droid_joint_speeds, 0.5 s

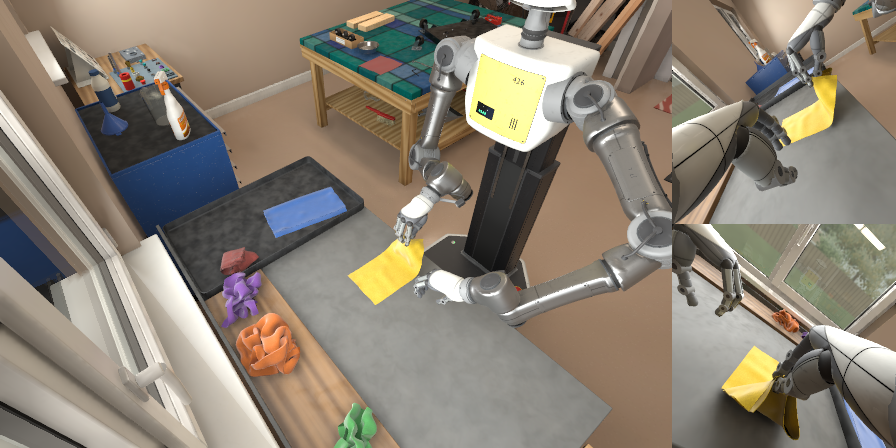R joints 13 4 -56 111 -34 -85 56, 513 28 113, 30 0 -95, 95 1 30, 0, tips 17 40 136, 25 55 136, 6 54 137, -11 51 132. L joints 50 65 -83 86 -28 31 83, 590 218 99, 7 -25 -96, -26 93 -26, 35, tips 14 -25 134, 24 -76 135, 6 -77 135, -11 -77 132. Torso joints 791. Base. Camera 1134 607 1061, -37 -59 -72, -81 59 -7

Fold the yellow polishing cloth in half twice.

[0.42, 0.06, 0.12, -0.11, 0.71, -0.35, 0.06, 1.00, 0.000, 0.000, 0.000, 0.000, 0.000, 0.000, 0.000, 0.000, 0.000, 0.000, 0.000, 0.000, 0.00, 0.00, 0.00, 0.01, 0.00, 0.00, 0.00, 0.66, 0.000, 0.000, 0.000, 0.000, 0.000, 0.000, 0.000, 0.000, 0.000, 0.000, 0.000, 0.000, -0.001, 0.000, 0.000, 0.000]
